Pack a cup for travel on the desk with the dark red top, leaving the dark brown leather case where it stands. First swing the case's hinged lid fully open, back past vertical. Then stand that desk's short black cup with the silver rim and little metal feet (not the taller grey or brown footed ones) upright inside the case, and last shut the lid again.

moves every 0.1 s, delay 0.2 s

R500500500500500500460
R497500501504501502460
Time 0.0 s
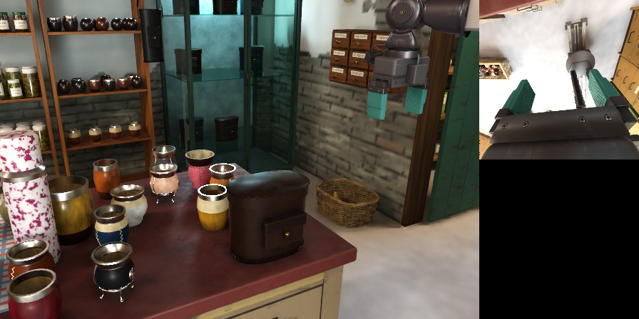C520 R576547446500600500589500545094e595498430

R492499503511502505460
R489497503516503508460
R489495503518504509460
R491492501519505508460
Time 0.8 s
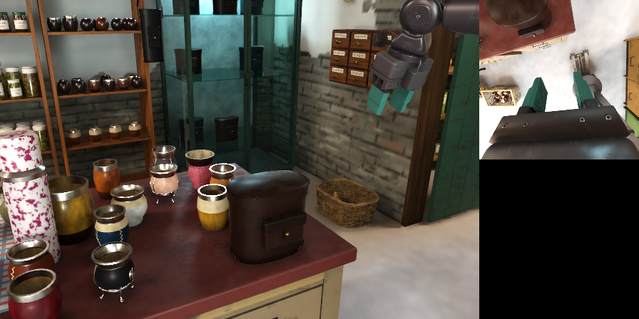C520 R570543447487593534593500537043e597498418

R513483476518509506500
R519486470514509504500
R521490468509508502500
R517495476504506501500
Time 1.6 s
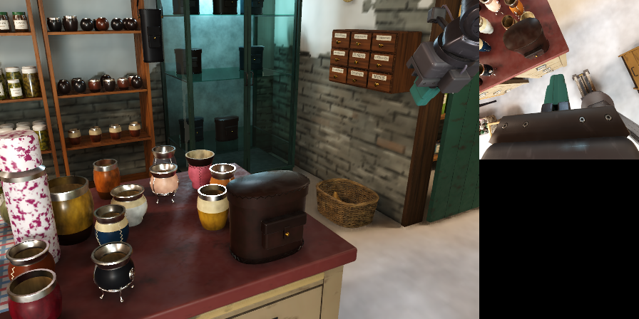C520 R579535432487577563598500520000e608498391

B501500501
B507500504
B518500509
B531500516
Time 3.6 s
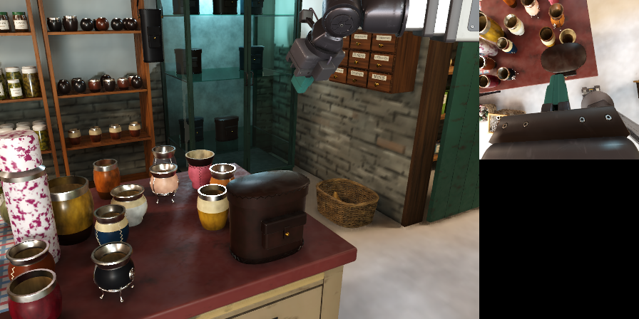C520 R528535465471577557589500545000e567498433

hold
hold
hold
hold
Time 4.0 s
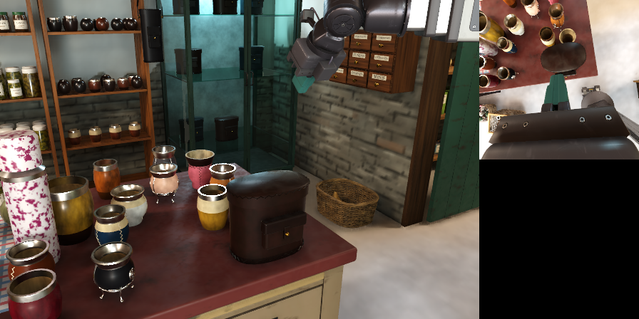C520 R529535464471577557589500545000e568498432

hold
hold
hold
hold
R500503500e500503500
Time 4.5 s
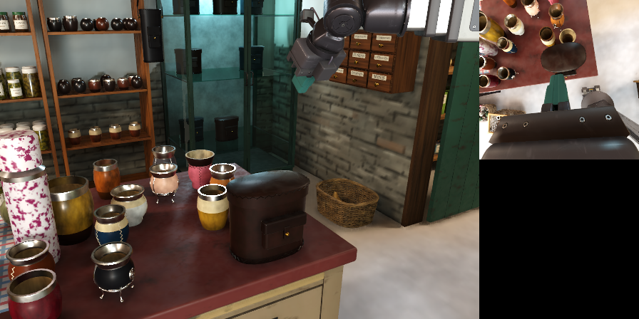C520 R529535464471577557589500545000e567498432

R500507500e500507500
R500512500e500512500
R500516500e500516500
R500521500e500520500
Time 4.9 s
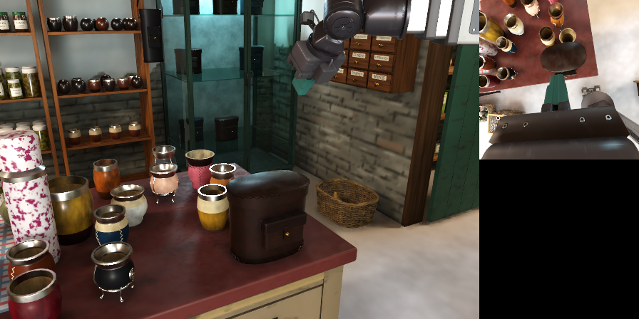C520 R529537464471577557589500545000e568499432

R500525500e499523501
R500528500e499524502
R500531500e498524503
R500531500e498524502
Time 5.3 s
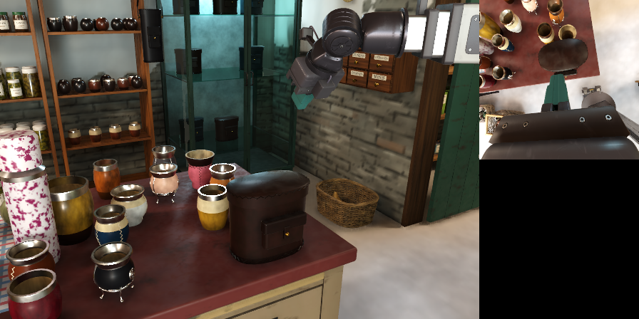C520 R529545464471577557589500545000e568506432

R500529500e499524501
R500529500e500524500
R500528500e500524500
R500528500e500524500
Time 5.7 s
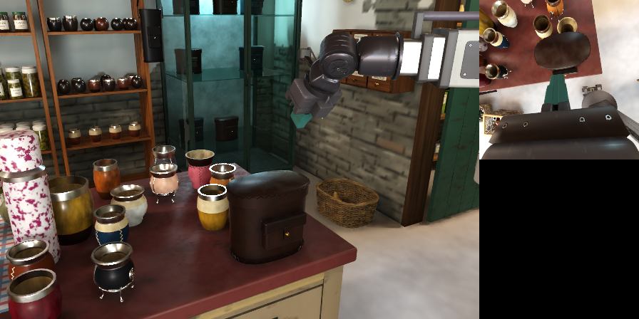C520 R529556464472578556589500545000e567516433

R500528500e500524500
R500528500e500524500
R500529500e500524501
R500529500e499524501
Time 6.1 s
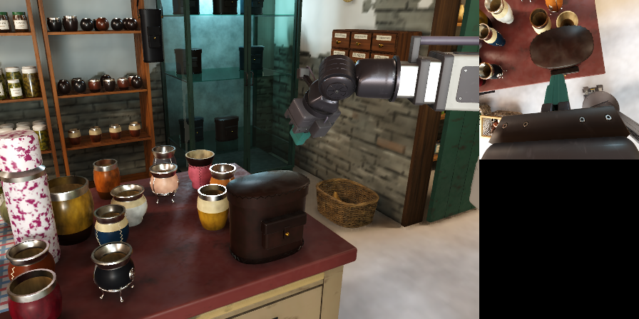C520 R529566464472578556589500545000e567526433

R500529500e499524501
R500529500e500524500
R500528500e500524500
R500528500e500524500
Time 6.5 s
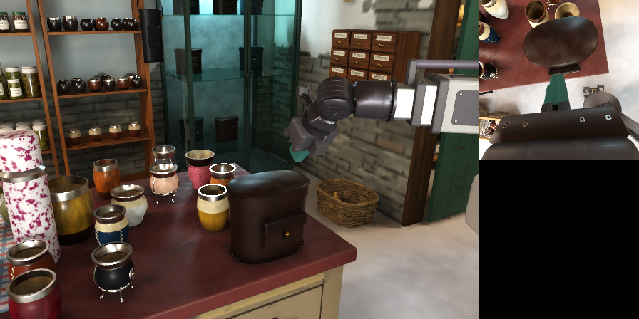C520 R529576464472578556589500545000e567537433

R500528500e500524500
R500529500e499524501
R500530500e499524501
R500528500e500524500
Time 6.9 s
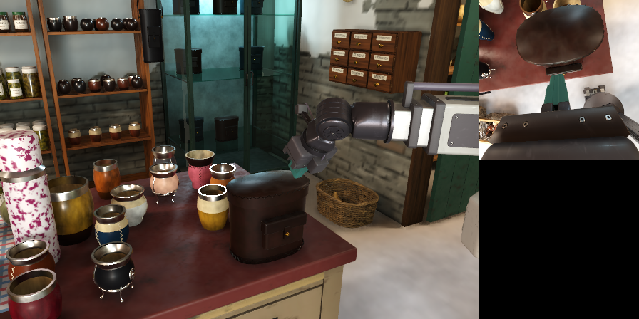C520 R529586464472578556589500545000e567546433

R500529500e500524500
R500529500e500524500
R500529500e500524500
R500529500e500524500
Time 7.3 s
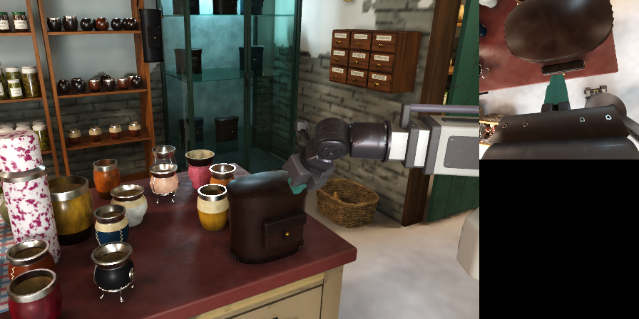C520 R529596464472578556589500545000e567556433

R500527500e500524500
R500525500e501524499
R500520500e501523498
R500515500e501516499
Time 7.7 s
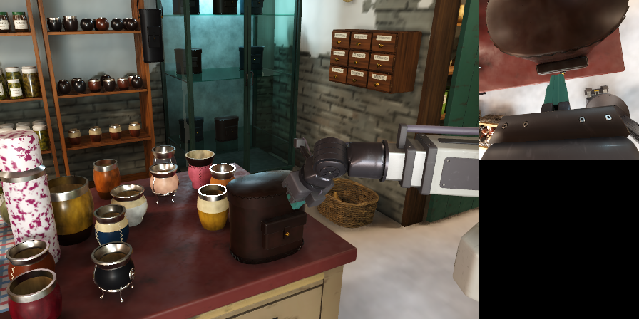C520 R529606464472578556589500545000e567567433

R500509500e500509499
hold
hold
hold
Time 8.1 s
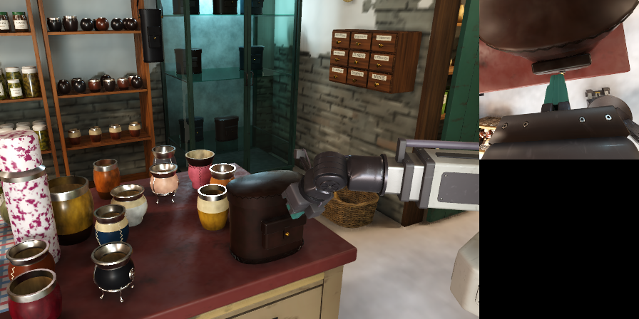C520 R529611464471577557589500545000e568574432

R496504511497500498500
R492507521494500497500
R490505523
R493499517501500501500
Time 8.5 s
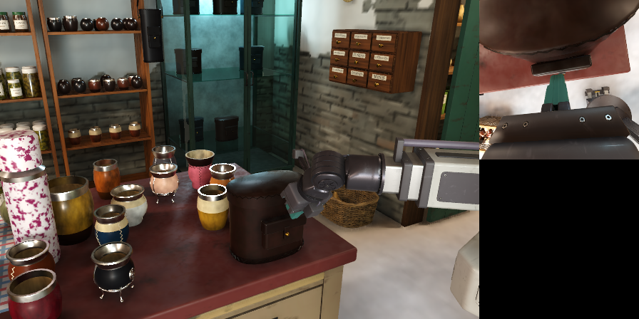C520 R528612467473579555589500545000e567574434

R496491509507500504500
R498486505511500506500
R498482502514500507500
R498480503515500507500
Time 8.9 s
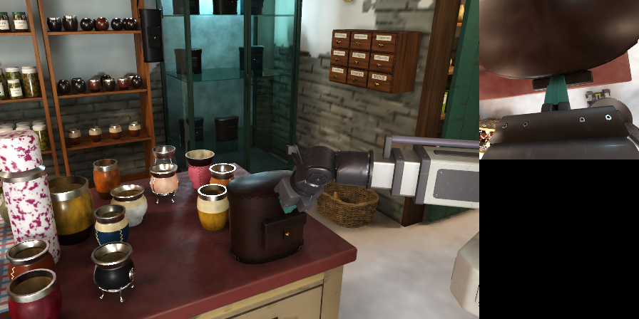C520 R525611473471576558589500545000e564574440

R498478504515500507500
R497477507515500508500
R495473511517500509500
R493470514518500509500
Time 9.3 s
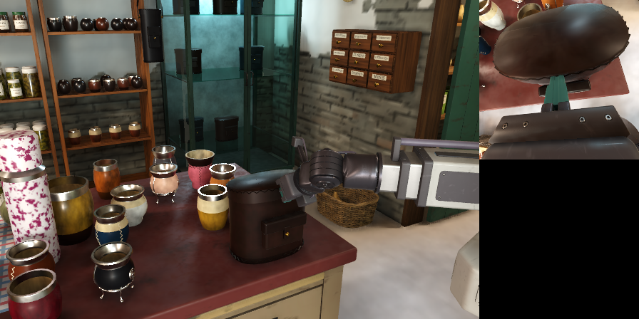C520 R525603474464561571589500545000e566574435

R490468518519500509500
R489467521519500509500
R486465527519500510500
R484465532519500510500
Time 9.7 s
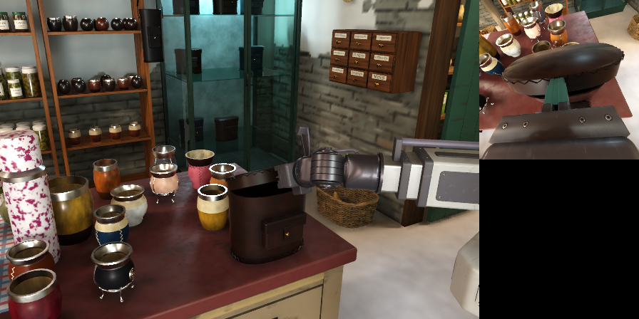C520 R521592481459537583589500545000e567574435

R480467538517500509500
R479472542515500507500
R478480543511500505500
R479487542507500503500
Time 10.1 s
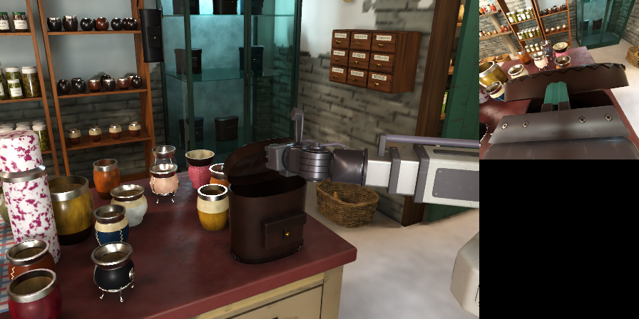C520 R515579494456512589589500545000e562574442

R481494537
R485498530
R489500522500500500500
R492501515499500500500
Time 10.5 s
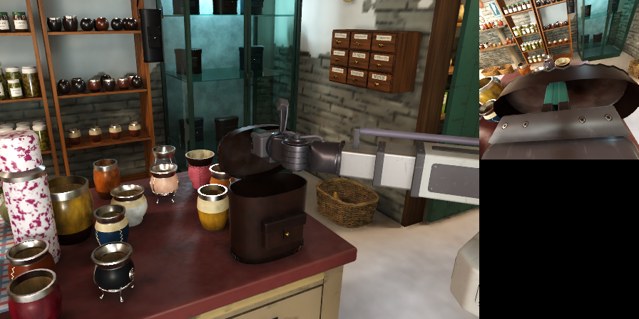C520 R507575510455503589590500545000e553574456

R496502509
hold
hold
R500500500
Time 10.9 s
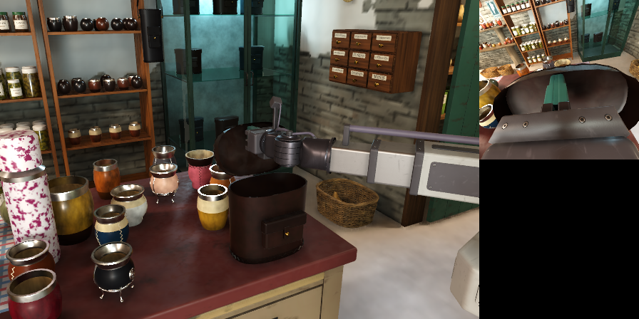C520 R504576515456504589590500545000e549574462

hold
R503500492500500500540
R510501478499500499540
R517502463499500499540
R520503453498500499540
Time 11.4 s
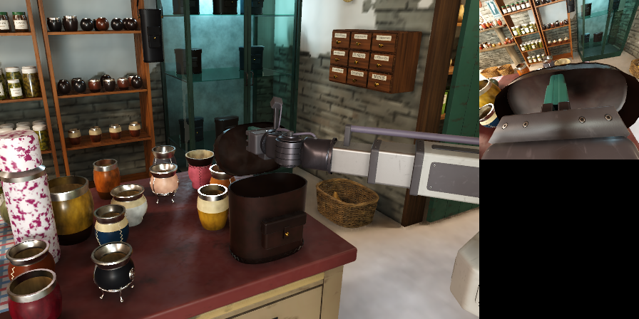C520 R505576513455504589589500545000e549574461

R520509449495500498540
R517517448491500496540
R513524450487500493540
R509530453484500491540
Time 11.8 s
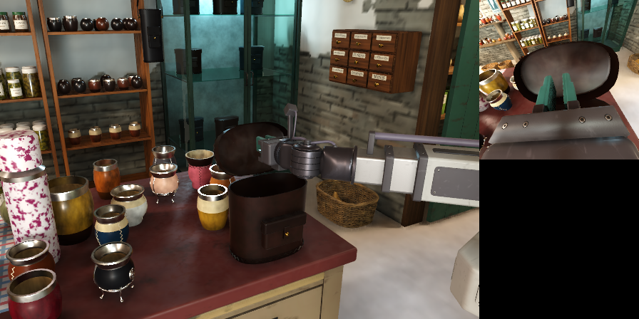C520 R513578494455509589589500545020e557574446

R504533456482500491540
R500534456481499491540
R494532454482496490540
R488529453483492490533
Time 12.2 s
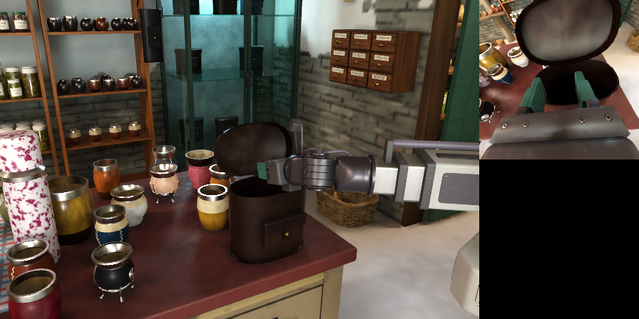C520 R516589476458532585589500545056e562574432

R481527457484489491500
R473526465485488491500
R466525475486488490500
R459524483485488489500
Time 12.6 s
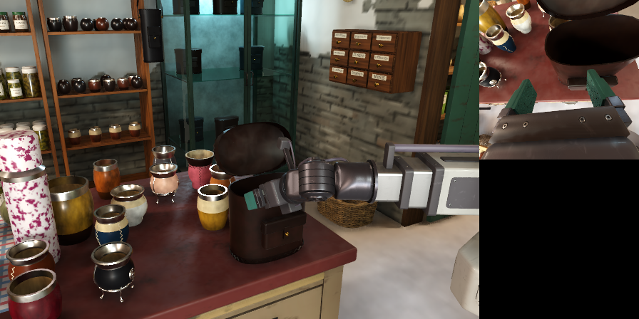C520 R511600458455555570584500554092e559573423

R453521488486488490500
R447517489489487491500
R444514489492486492500
R442511488493486493500
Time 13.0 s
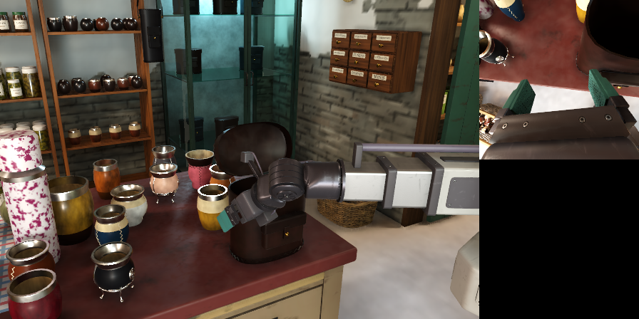C520 R494609451453572551574500567094e544573424

R442510488493486493500
R442510487493485492500
R442512487493485490500
R444512488492486488500
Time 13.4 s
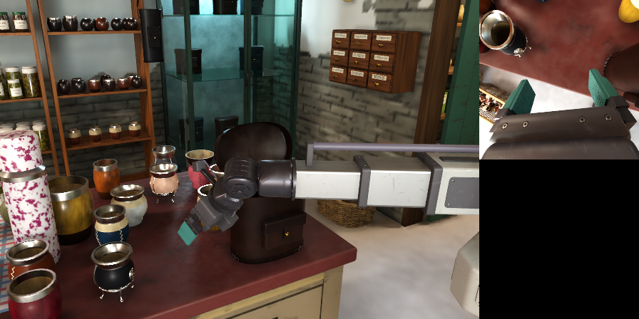C520 R472613446453581535560500580094e523574427

R446512488492486487500
R448511489493487487500
R454510490494488487500
R461508491494490487500
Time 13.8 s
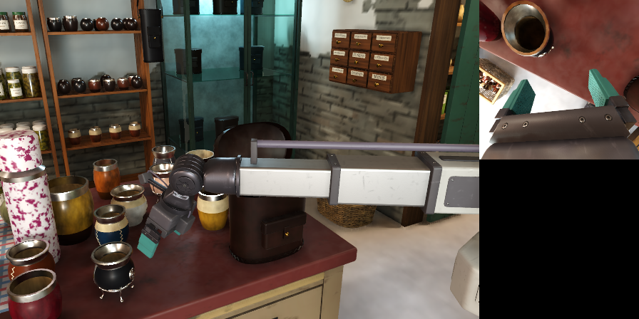C520 R450618441462591518543500590094e496573430

R472505493495493490500
R486502497
hold
R501500500
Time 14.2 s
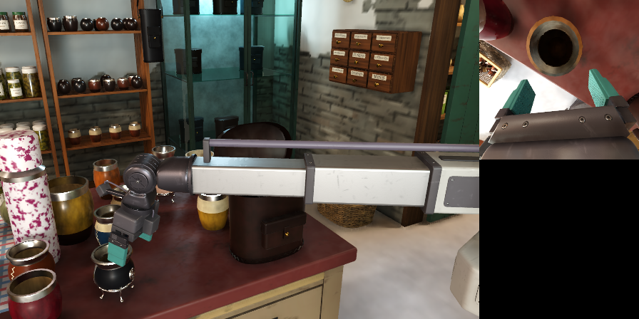C520 R436621438475597508532500595094e474573432

hold
R500501500
R500506500e500506500
R500513500e500513500
R500519500e500519500
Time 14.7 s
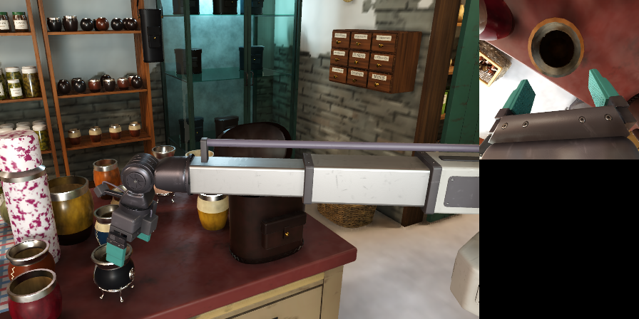C520 R436621438475597508532501595094e473574433

R500520500e500520500
R500515500e500515500
hold
hold
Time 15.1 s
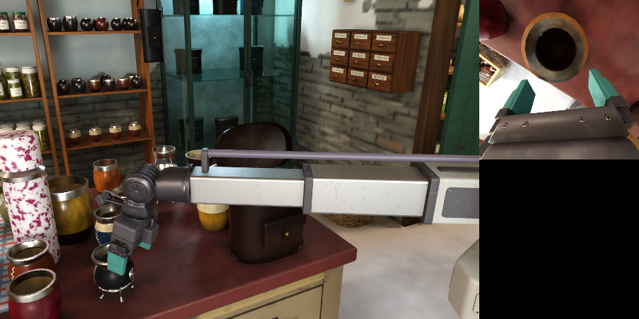C520 R436627438475597508532501595094e473580433

R500499500500499500500
hold
hold
R493500503
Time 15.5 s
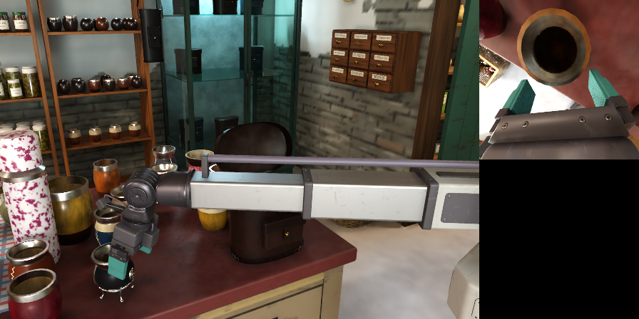C520 R436629438475597508532501595094e473582433

R487500506
R483501508
R484500507
R484500506
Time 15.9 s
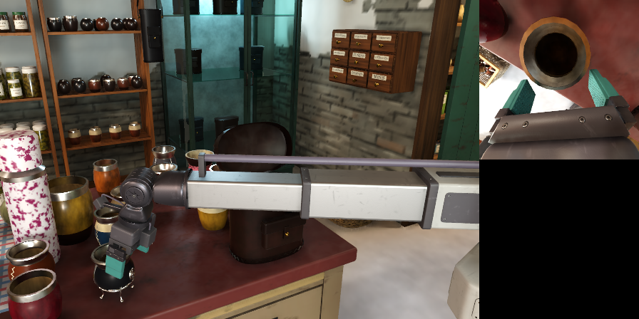C520 R433629439475597508531501595094e470582434

R484500505
R484500505
R484500504
R489500502
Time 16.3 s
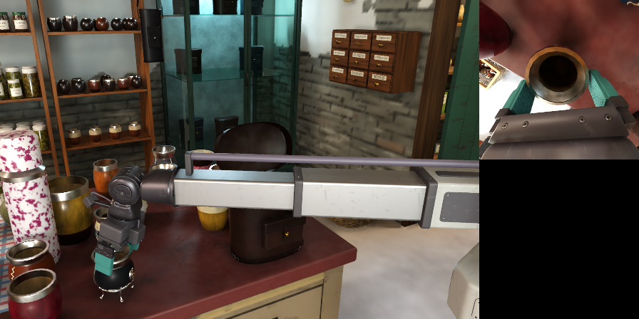C520 R427629442476597507531501595094e464582436

hold
R500500500
R501500500500500500495
hold
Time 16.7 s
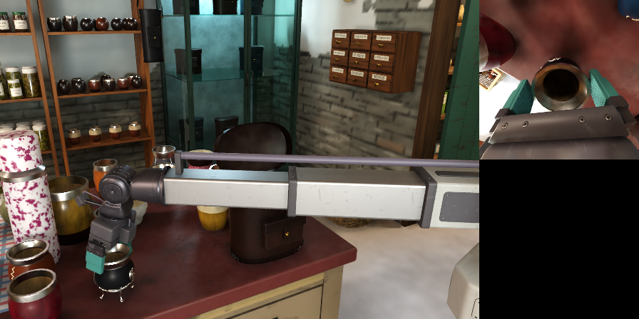C520 R422629443476597507531501595094e459582437

hold
R500500500500500500495
hold
R500500500500500500495
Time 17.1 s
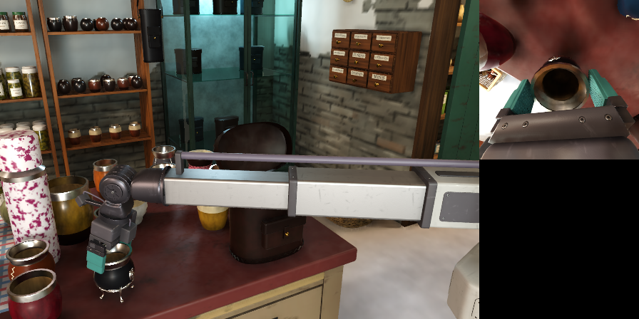C520 R422629443476597507531501595091e459582437

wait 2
R500499500
R500495500e500495499
R500489500e500490499
R500483500e500484499
R500477500e501479499
R500473500e501476499
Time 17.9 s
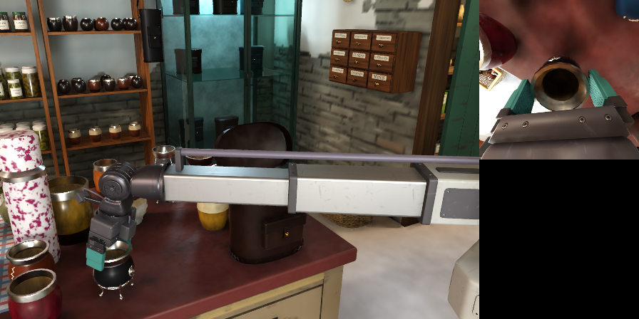C520 R422626443476597507531501595091e459580437

R500468500e503476499
R500469500e502476499
R500468500e502476499
R500469500e501476499
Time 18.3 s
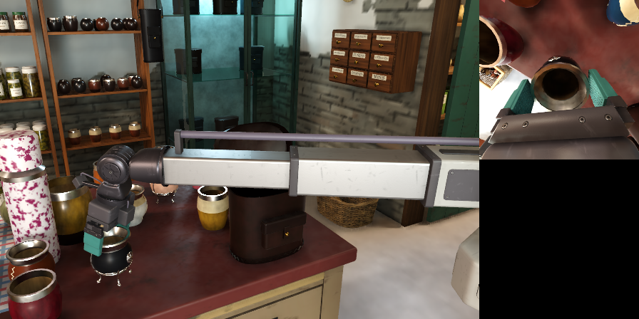C520 R422616443474596508531501595091e460571437

R500470500e501476499
R501468500e501476499
R501469500e501476499
R500469500e501476499
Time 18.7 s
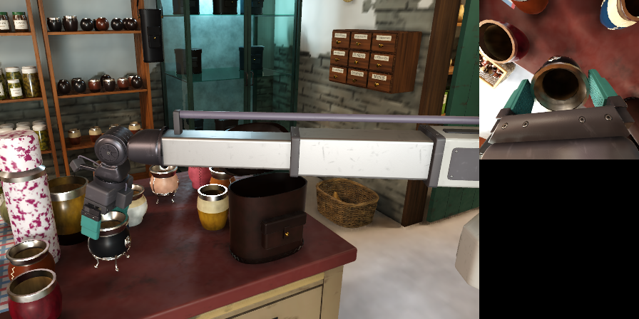C520 R422606443474596508531501595091e460561437

R500470500e500476499
R500469500e501476499
R500468500e501476499
R500469500e501476499
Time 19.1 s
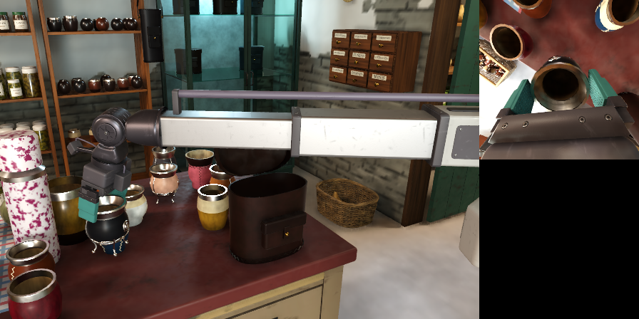C520 R422596443475596508531501595091e460551437

R500469500e501476499
R500470500e501476499
R500470500e501476499
R500472500e500476500
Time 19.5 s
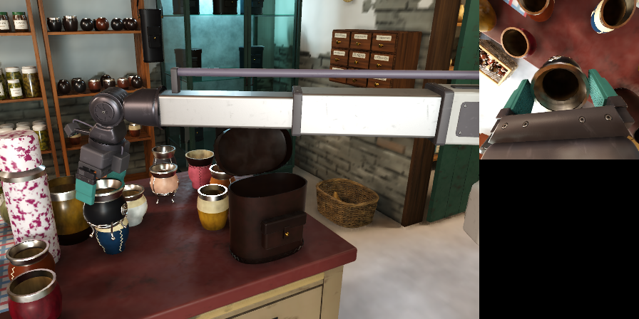C520 R422586443474596508531501595091e460540437

R501476500e499477500
R501483500e499483500
R500492500
hold
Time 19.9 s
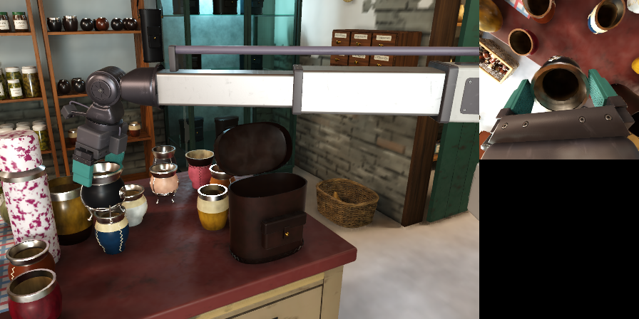C520 R422577443476597507531501595091e459531437

hold
hold
hold
R513500507500503500500
R526500514500507500500
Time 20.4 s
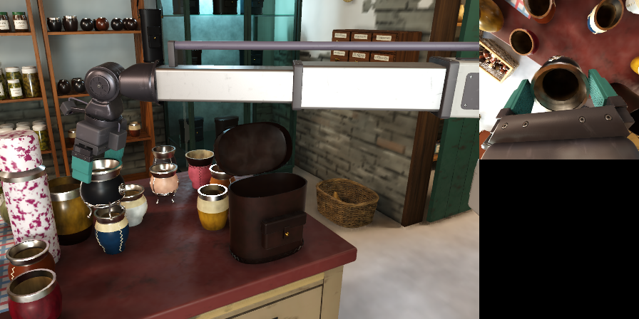C520 R422576443476597507531501595091e459529437

R540499522500510500500
R546499525500511500500
R549500527500512500500
R549500527500512500500
